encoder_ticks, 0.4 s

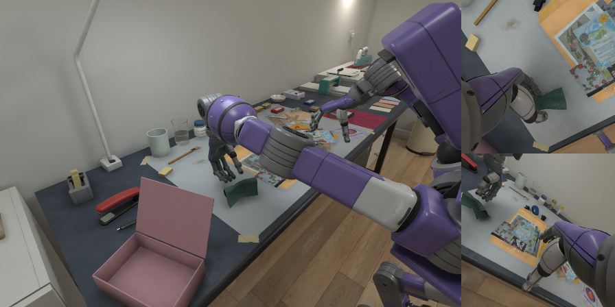R joints 152 38 -73 127 -96 103 -93, 461 -67 173, 0 0 -100, 100 0 0, 96, tips 15 -12 123, 21 106 124, 4 106 125, -13 107 122. L joints 148 17 -117 35 119 -101 15, 626 200 79, -73 0 -68, -68 0 73, 41, tips 15 -19 124, 21 -75 126, 4 -75 125, -13 -76 122. Torso joints 177. Camera 176 649 526, 62 -60 -51, -71 -71 -4
3776,2477,1221,3497,956,3223,990,96,15,-12,123,21,106,124,4,106,125,-13,107,122,3735,2247,721,2449,3405,894,2213,41,15,-19,124,21,-75,126,4,-75,125,-13,-76,122,177

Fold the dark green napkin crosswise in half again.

3776,2477,1221,3497,956,3224,990,96,15,-12,123,21,106,124,4,106,125,-13,107,122,3744,2246,725,2448,3397,904,2213,41,15,-19,124,21,-75,126,4,-75,125,-13,-76,122,177
